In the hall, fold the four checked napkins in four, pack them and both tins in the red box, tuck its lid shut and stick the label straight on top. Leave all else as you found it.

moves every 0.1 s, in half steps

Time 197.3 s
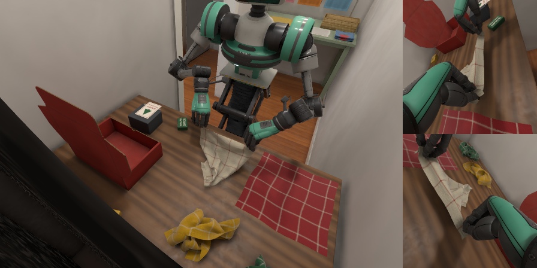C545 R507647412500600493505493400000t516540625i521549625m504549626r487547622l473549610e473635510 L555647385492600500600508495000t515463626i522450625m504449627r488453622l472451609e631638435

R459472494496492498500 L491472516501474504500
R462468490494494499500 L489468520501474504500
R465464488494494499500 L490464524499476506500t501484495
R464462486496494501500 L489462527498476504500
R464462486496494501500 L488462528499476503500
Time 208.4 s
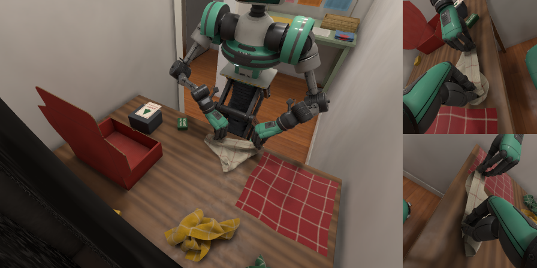C545 R526665415500600499582499443000t514538625i521552626m503553626r487547622l472549609e475634503 L567658397500600500598500482000t514462625i522450625m504449627r488453622l472451609e643640446

R497474499 L499490498
R489470498500502500500 L494492499499498503500
R474458494499508498500 L486494497501490504500
R464456490498512497500 L479488498501486504500
R462462490498512497500 L476478497501484504500
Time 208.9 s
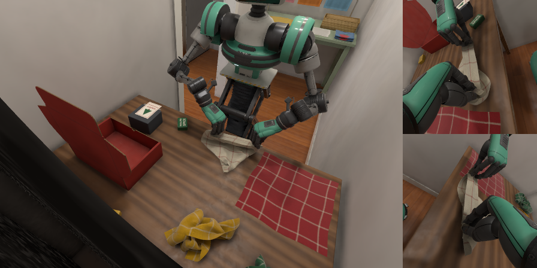C545 R522656414502600498580498439000t514538625i521552626m503554626r487547622l472549609e473631502 L564656396498600500599502488000t514462625i522450626m504449627r488453622l472451609e641640445

R462470490498512497500 L477474499501484504500
R460472488498512497500 L477472499501484504500
R460472488498512497500 L479472498499484506500
R460472488498514497500 L479470498499484506500e480508499
R460472488496514498500 L480470499501484504500
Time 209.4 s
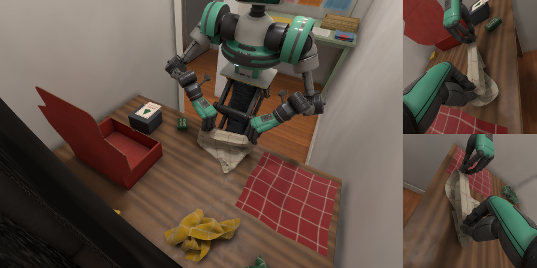C545 R512648411505600496572494431001t514538625i521553626m503555627r487547622l472549609e469629503 L558648396493600500600507503000t514462625i522450626m504449627r488453622l472451609e637642444

R460472488496512498500 L480472499499482503500
R460468488496512498500 L480470502498482504500
R463466489496510498500t502513496 L482464505499482506500
R466462489496508498500 L482462510499480506500
R468462488496508498500 L481462511498480504500
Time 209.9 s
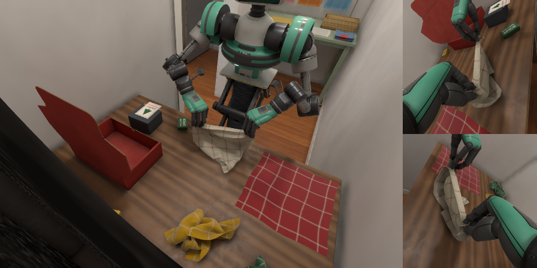C545 R503640407507599492565489425000t514539625i522554627m503554626r487547622l472549609e467626503 L552640397489599498597512519000t514462625i522449626m504449627r488453622l472451609e633643443

R468462488496508498500 L481462511498480504500
R468462488496508498500 L481462511499480503500
R468460485496508498500 L479462512499480503500
R469462487496508498500 L479462512498480504500
R469462487496508498500 L479462512498480504500
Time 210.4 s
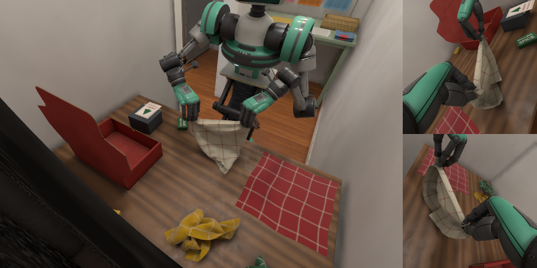C545 R496630404510599488559484421000t513541624i522554627m504552626r487547622l472549609e465622502 L546630399486599494592515536000t514462625i522449626m504449627r488453622l472451609e628643440

R469462487496508498500 L479462512498480504500
R478472489497506499500 L485470510499484503500
R488486493
hold
R498500501
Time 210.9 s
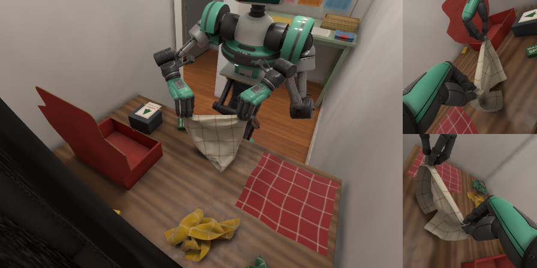C545 R492624402510598485556482419000t513541624i522554627m504552626r487547622l472549609e464620500 L542624401484598492587518546000t514462625i522449626m504449627r488453622l472451609e624642438

hold
hold
R497494499 L503494501
R497480499e503480501 L503482501e514476495
R498464501e507462503 L503466501497500499500e525452495
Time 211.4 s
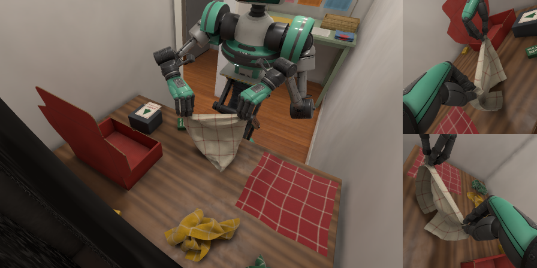C545 R491623402510598486556482419000t513541624i522554627m504552626r487547622l472549609e464619500 L542622401484598492587518546000t514461625i522449626m504449627r488453622l472451609e624641437

R499450503e508448504 L503450501e527436494
R499446503e507446503 L504446502e521434488
R498448501e506448501 L503448501e518438490
R499458498e507454503 L502456499e517444496
R499462498e507456503 L502460499e516446499
